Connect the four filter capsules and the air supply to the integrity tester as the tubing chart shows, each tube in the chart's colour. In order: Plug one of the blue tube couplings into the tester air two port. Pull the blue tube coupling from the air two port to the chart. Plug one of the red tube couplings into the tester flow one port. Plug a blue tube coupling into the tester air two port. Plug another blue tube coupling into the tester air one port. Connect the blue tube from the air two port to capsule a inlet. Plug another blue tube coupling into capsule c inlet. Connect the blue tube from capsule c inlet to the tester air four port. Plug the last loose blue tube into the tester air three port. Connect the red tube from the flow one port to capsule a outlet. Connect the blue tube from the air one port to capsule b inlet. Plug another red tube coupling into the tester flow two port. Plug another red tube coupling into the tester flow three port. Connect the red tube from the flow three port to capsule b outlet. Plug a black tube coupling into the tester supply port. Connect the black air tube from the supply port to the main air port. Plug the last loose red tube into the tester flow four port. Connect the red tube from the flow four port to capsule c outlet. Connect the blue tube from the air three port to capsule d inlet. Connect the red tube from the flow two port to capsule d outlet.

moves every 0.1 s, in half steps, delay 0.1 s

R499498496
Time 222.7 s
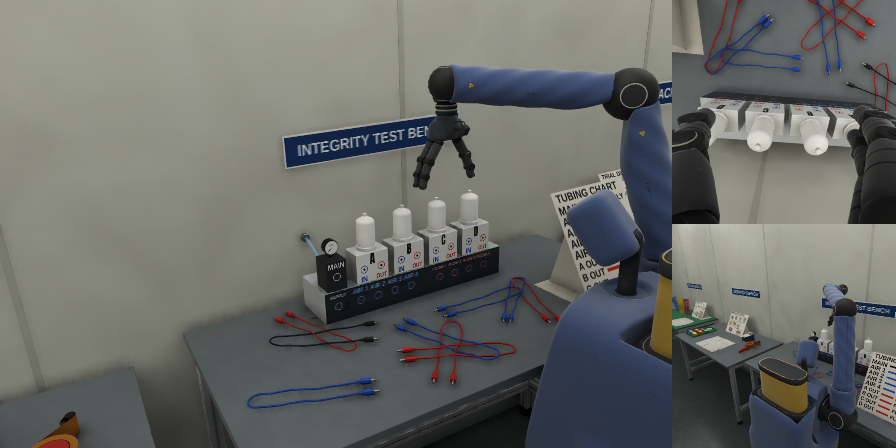C519 R569594635500600500412500452153t500408677i515590678m485590678e664537577

B499502500
B496509502
B493518503
B489527505
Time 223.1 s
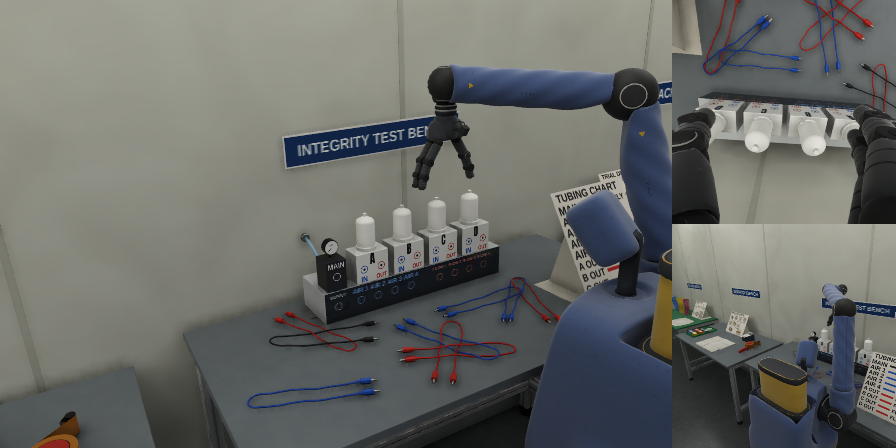C519 R566594632499600500413499451153t500408677i515590678m485590678e661537574

B485535506
B482543508
B479550509
R499498498 B477555510
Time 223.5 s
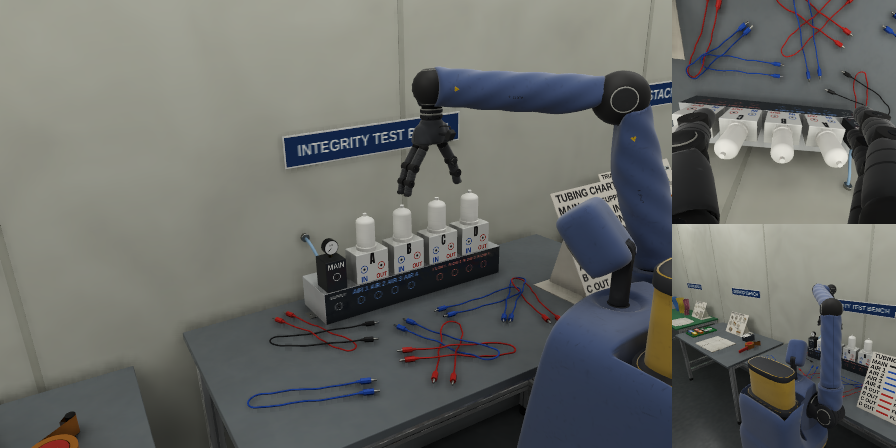C519 R554594617499600500414500450153t500408677i515590678m485590678e652537564

B474561511
B473564512
B472565512
B472566512
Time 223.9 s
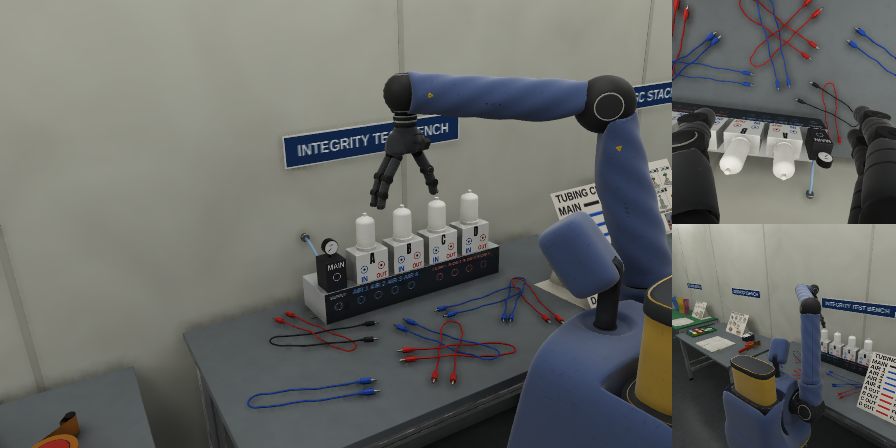C519 R533594592500600500415500447153t500408677i515590678m485590678e634537543

B472566512
B473565511
B474561511
B476556510
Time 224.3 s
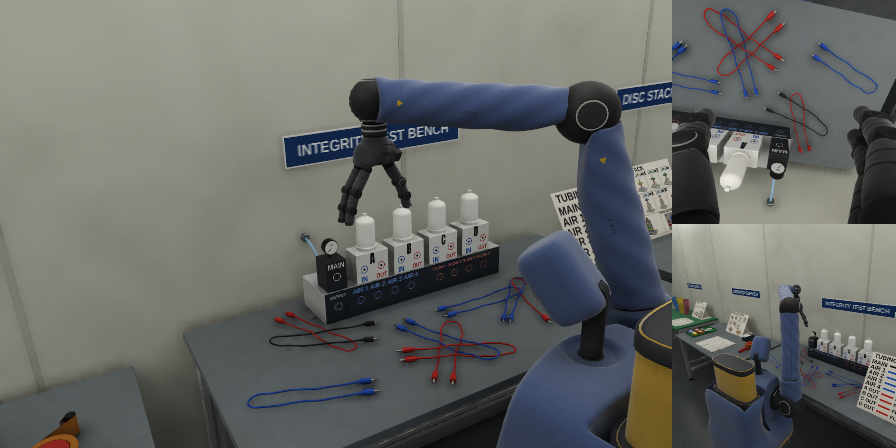C519 R513594565500600500417500444153t500408677i515590678m485590678e616537519

B479550509
B482544508
B485536507
B488528505
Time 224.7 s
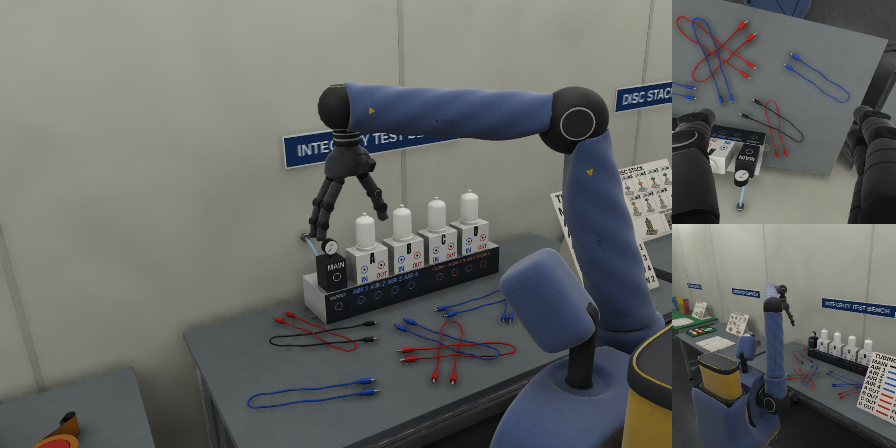C519 R498594544500600500418500442153t500408677i515590678m485590678e601537499

B492519503
B496509501
hold
hold
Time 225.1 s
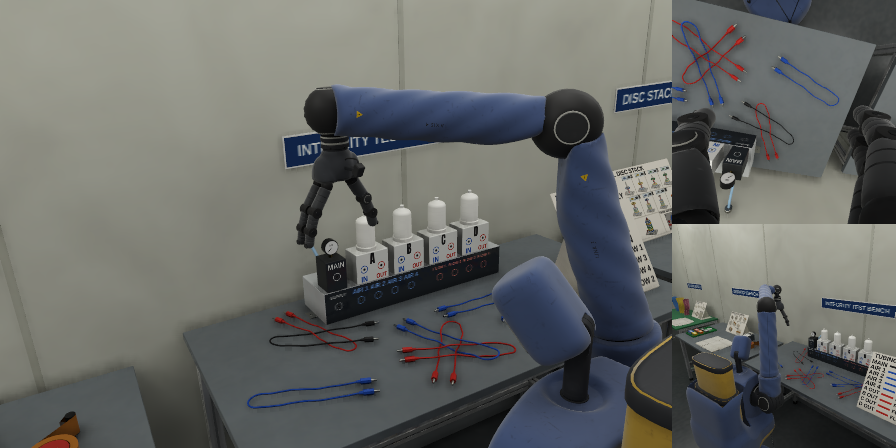C519 R493594537500600500419500441153t500408677i515590678m485590678e595537491

hold
hold
hold
hold
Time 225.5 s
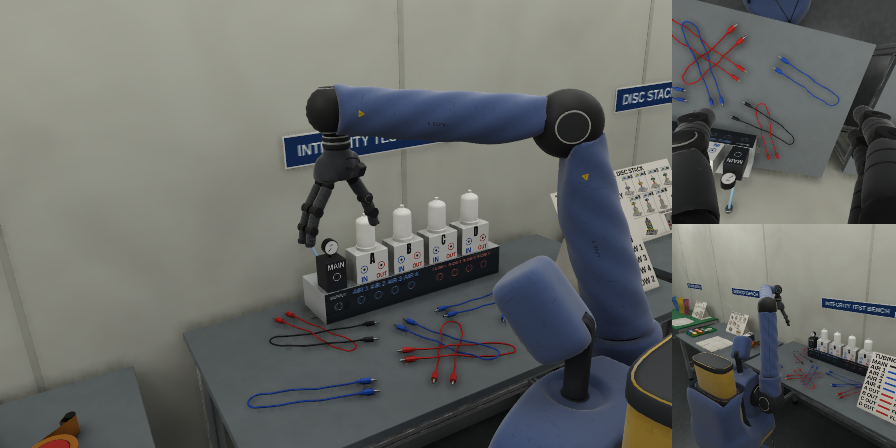C519 R494594537499600500419500441153t500408677i515590678m485590678e596537492

hold
hold
Re502498511
hold
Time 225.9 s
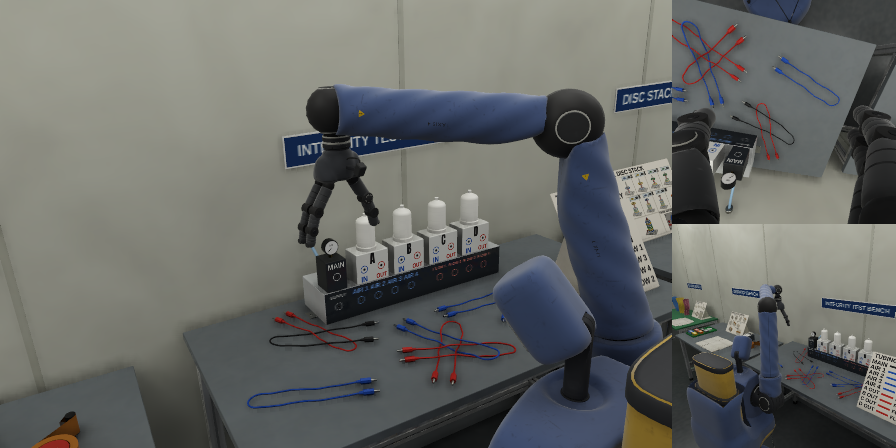C519 R494594537500600500419500442153t500408677i515590678m485590678e596537492

Re508492526
R499500496e509490535
Re512488540
Re512488540
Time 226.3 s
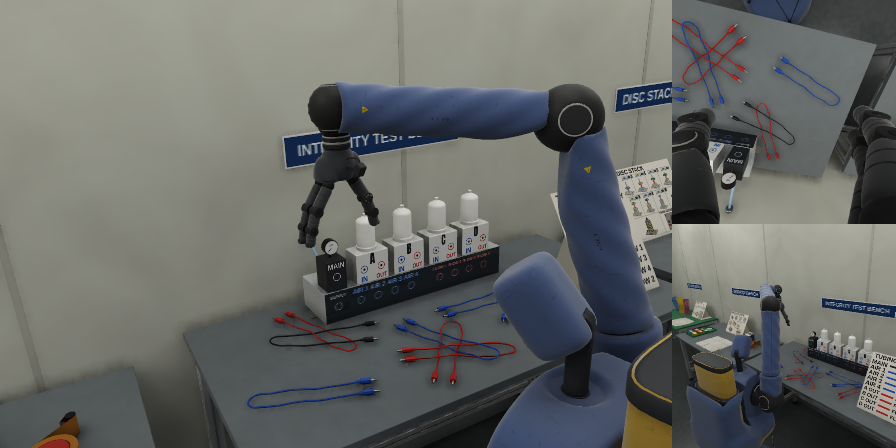C519 R494595537500600500419500442153t500408677i515590678m485590678e598535496

Re512486543
Re514486549
Re513484552
Re511484553
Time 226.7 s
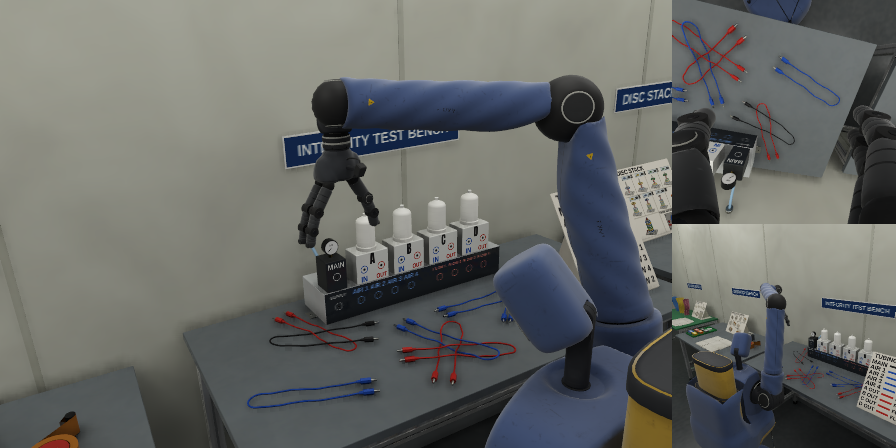C519 R494595537500600500419500441153t500408677i515590678m485590678e601532504

Re512482554
Re512482554
Re512482554
Re510480554
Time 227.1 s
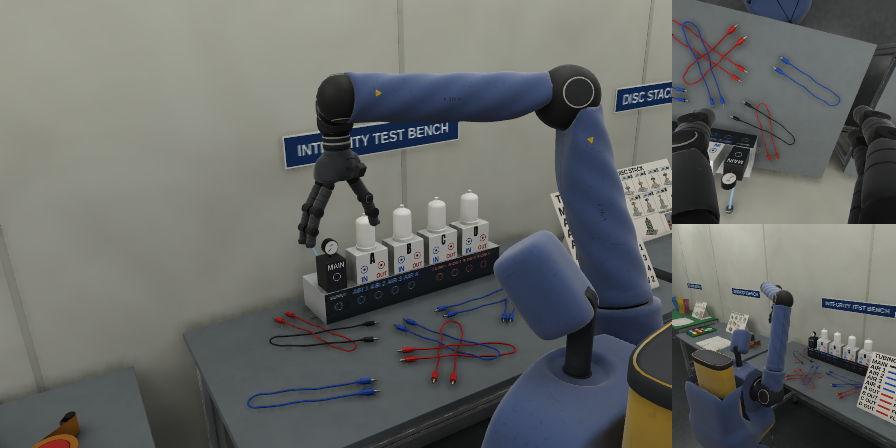C519 R494595537500600501419500442153t500408677i515590678m485590678e603528514

Re510478554
Re507478553
R501500497e509478552
Re507478550
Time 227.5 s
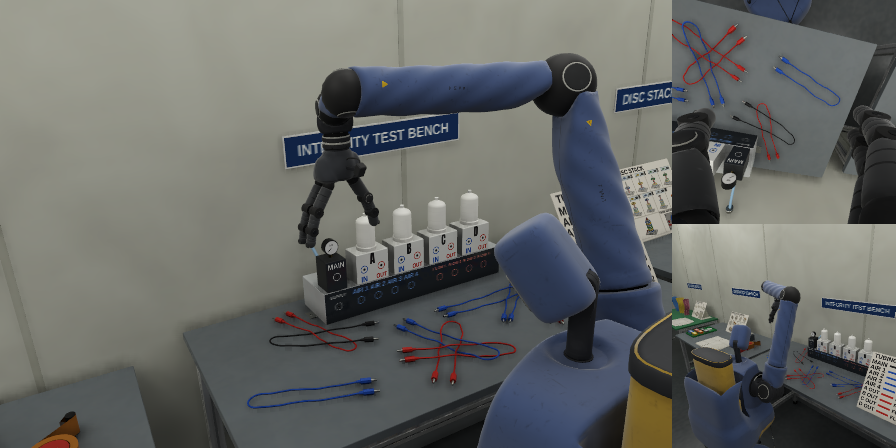C519 R494595537500600501419500441153t500408677i515590678m485590678e605523524

Re505478550
Re502478547
Re501478545
Re500478543
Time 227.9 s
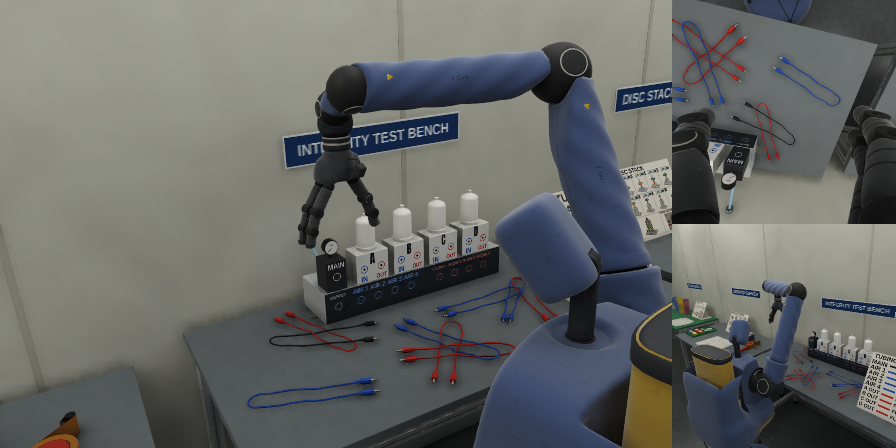C519 R494595537500600501419500441153t500408677i515590678m485590678e607518533

Re499478542
Re500478539
Re498478537
Re498478537
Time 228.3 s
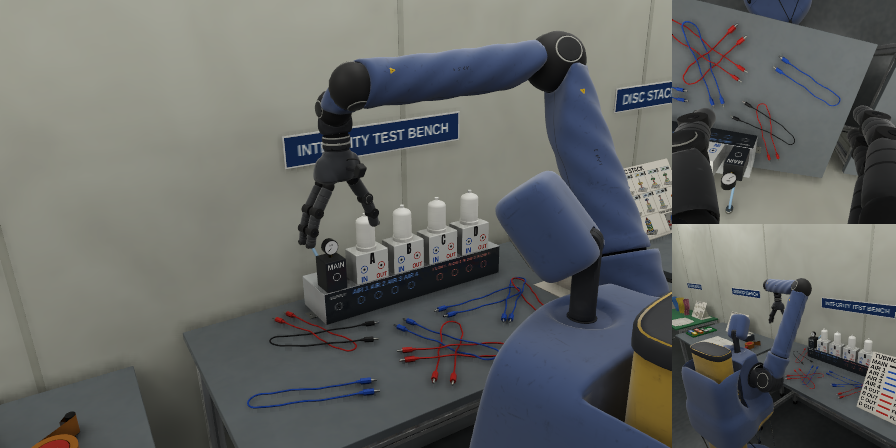C519 R494595537500600501419500441153t500408677i515590678m485590678e607512543

Re496478537
Re496478534
Re496478534
Re495478532
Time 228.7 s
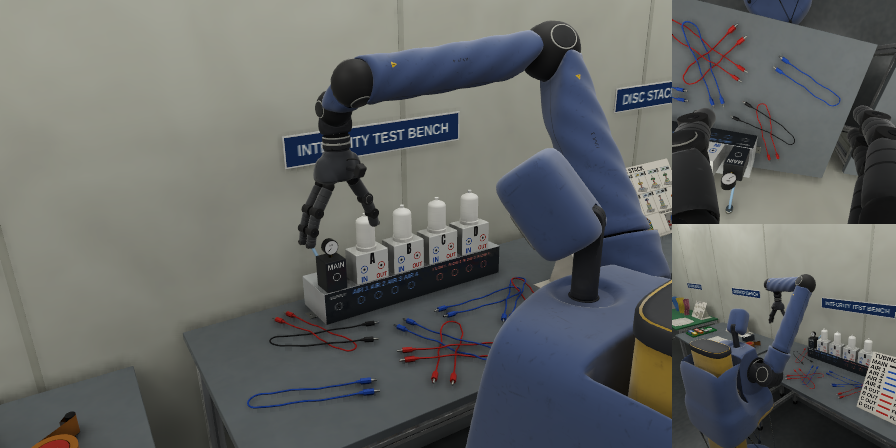C519 R494595537500600501419500441153t500408677i515590678m485590678e606508547

Re495478532
Re494478531
Re493478529
Re493478529
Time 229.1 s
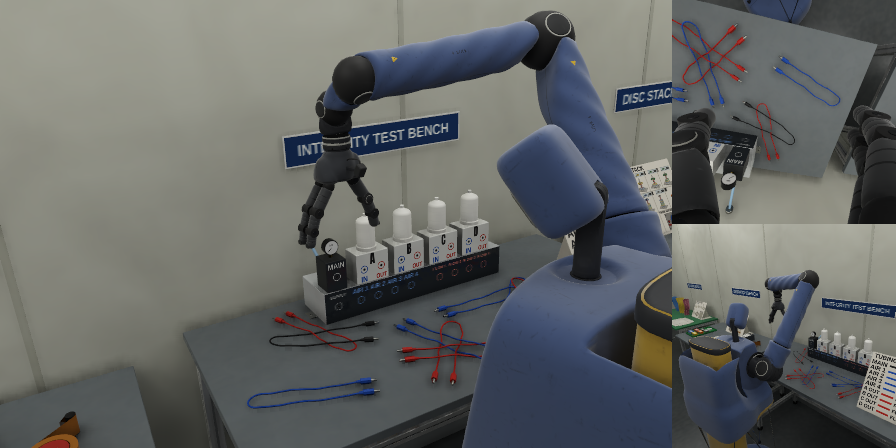C519 R494595537499600501419500441153t500408677i515590678m485590678e605503553

Re493478529
Re492478527
Re492478527
Re491478526
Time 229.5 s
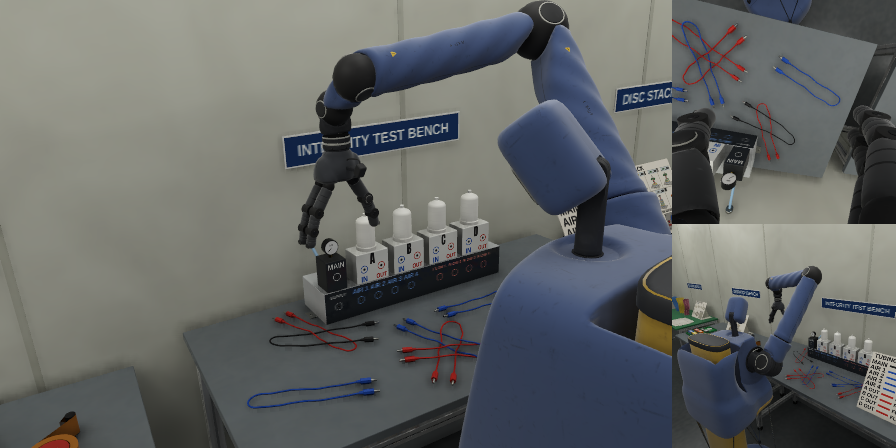C519 R494595537499600501419500441153t500408677i515590678m485590678e604498558

R501496497500500500500e491478526
Re491478526
Re490478524
Re488478522
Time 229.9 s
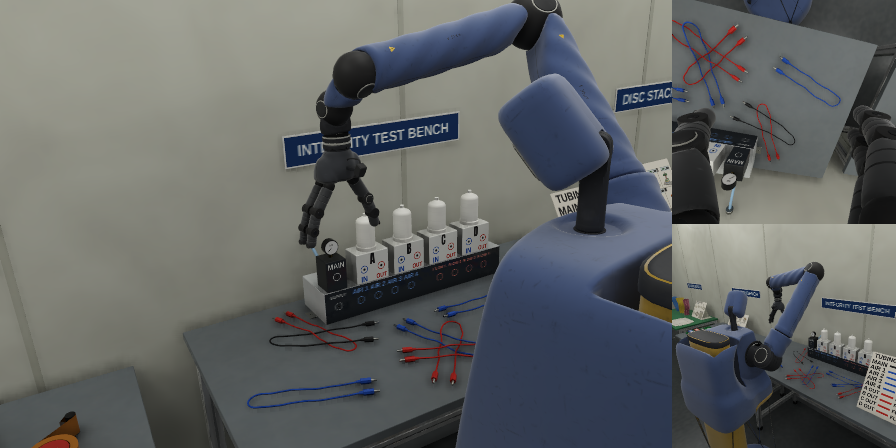C519 R494595537500600500419500441153t500408677i515590678m485590678e602493563

Re488478522
Re488478522
Re488478522
Re488478522
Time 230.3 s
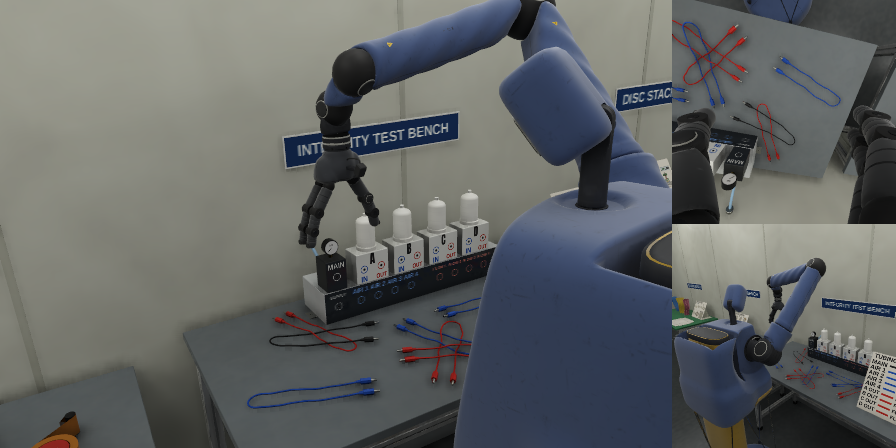C519 R494595537500600500419500441153t500408677i515590678m485590678e599486568

Re489480519
Re490484517
Re491486516
Re492488513
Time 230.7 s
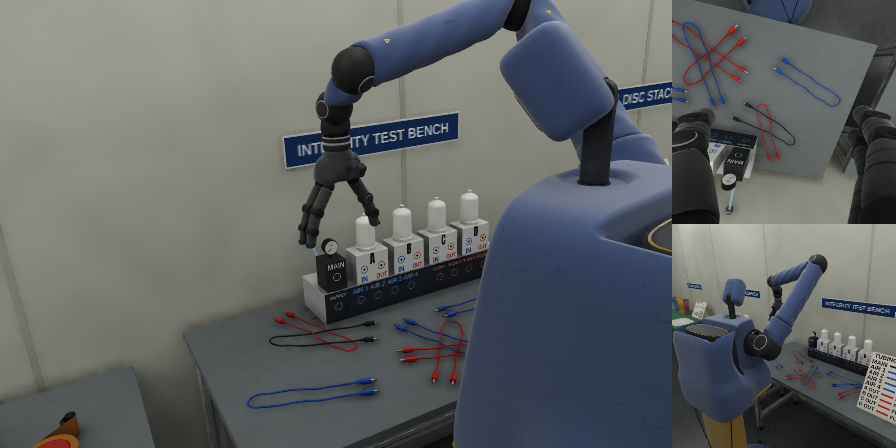C519 R494595537500600500419500441153t500408677i515590678m485590678e597483570

R499496496e492488513
Re492490513
Re493490512
Re495492511
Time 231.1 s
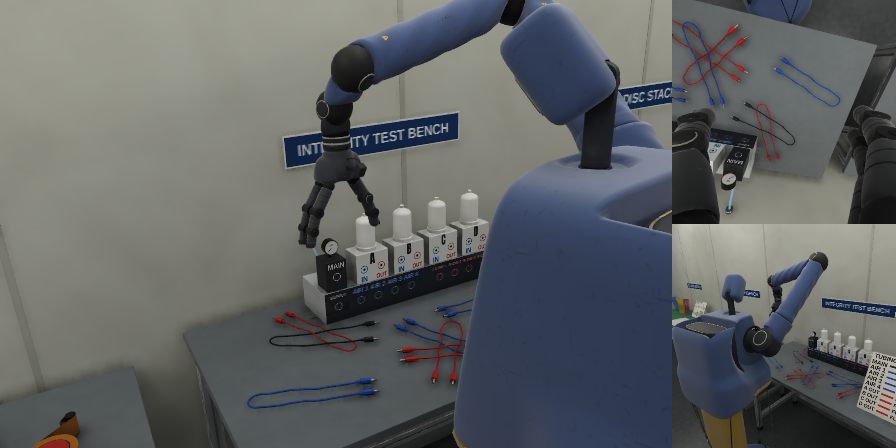C519 R494595537499600500419500441153t500408677i515590678m485590678e595479572

Re496494508
Re496494508
hold
Re497498507
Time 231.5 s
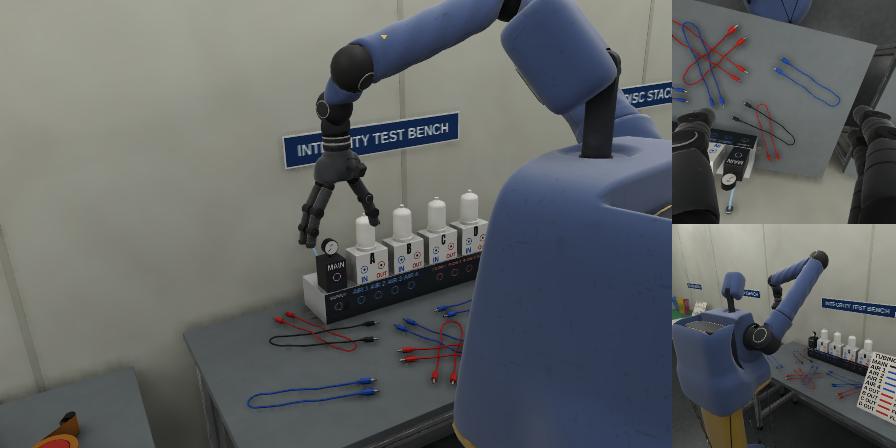C519 R494595537499600500419500441153t500408677i515590678m485590678e594477574

hold
hold
hold
hold
hold
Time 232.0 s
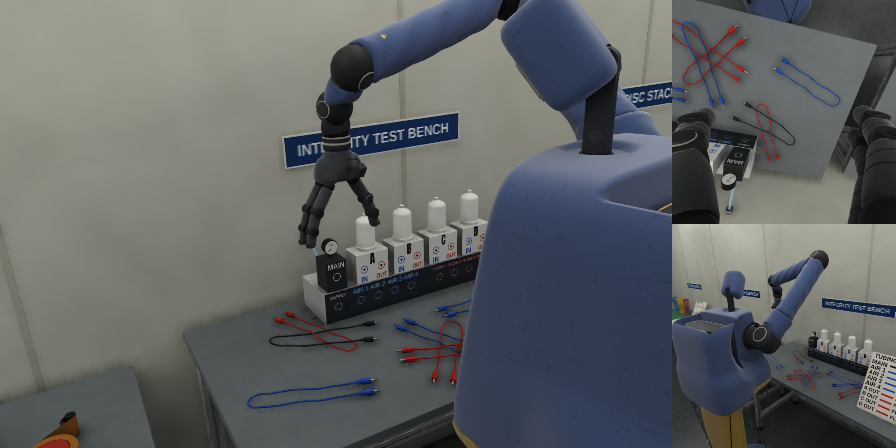C519 R494595537499600500419500441153t500408677i515590678m485590678e594477574

Re499500506
hold
Re496498508
Re494496509
Re492492510
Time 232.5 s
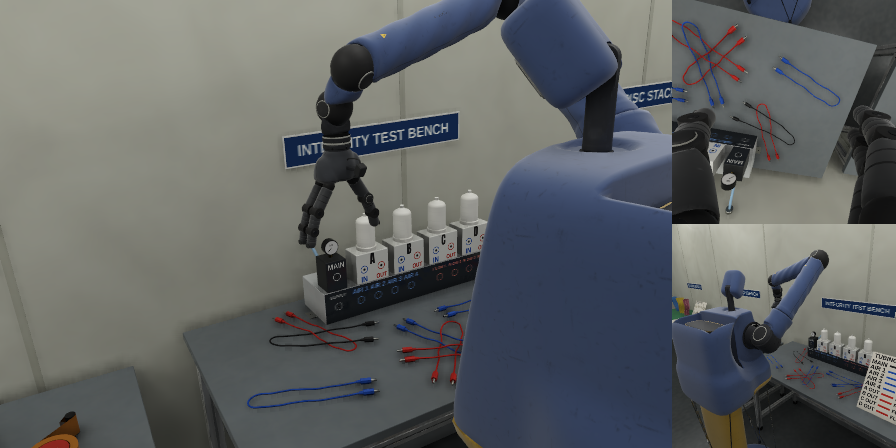C519 R494595537499600500419500441153t500408677i515590678m485590678e593476575

Re492492510
Re492492510
Re491490511
Re487488513
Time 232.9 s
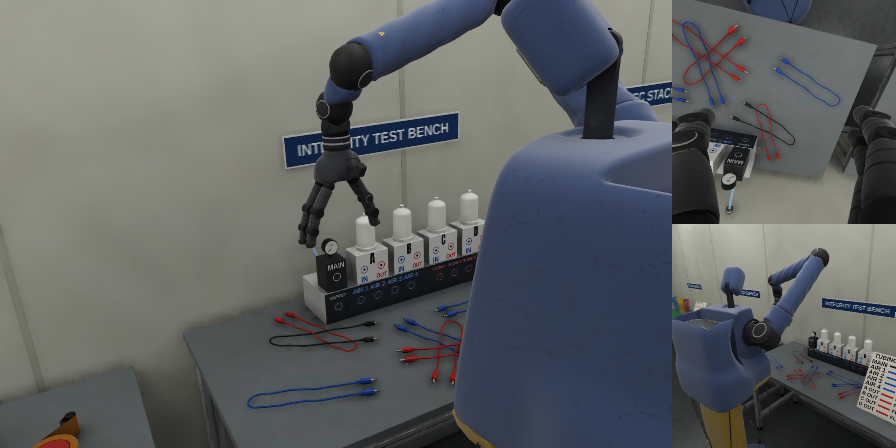C519 R494595537499600500419500441153t500408677i515590678m485590678e592474576

Re487486516
R501500497e486486514
R501500497e486484514
Re486484514
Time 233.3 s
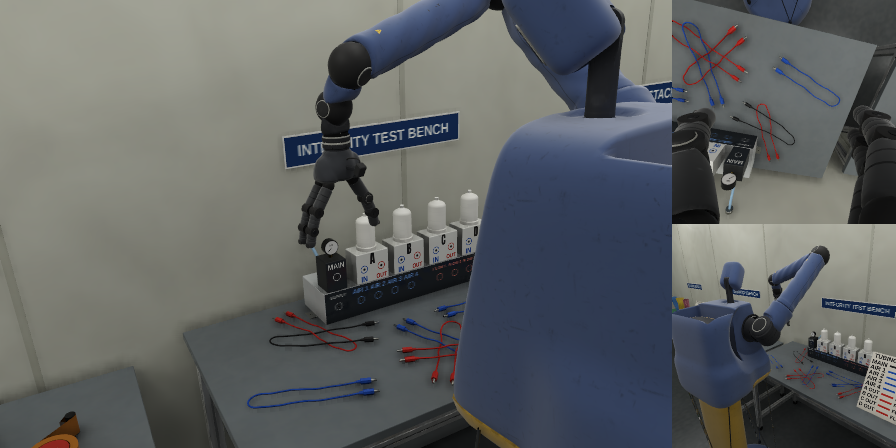C519 R494595537500600500419500441153t500408677i515590678m485590678e589470578

Re484484516
Re484484516
Re484484516
Re484484516
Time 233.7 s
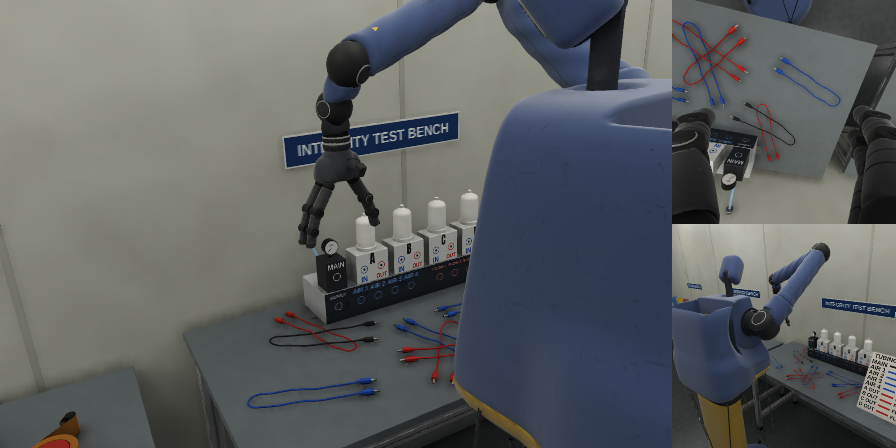C519 R494595537500600500419500441153t500408677i515590678m485590678e585466581

Re483484514
Re483484514
Re483484514
Re483484514
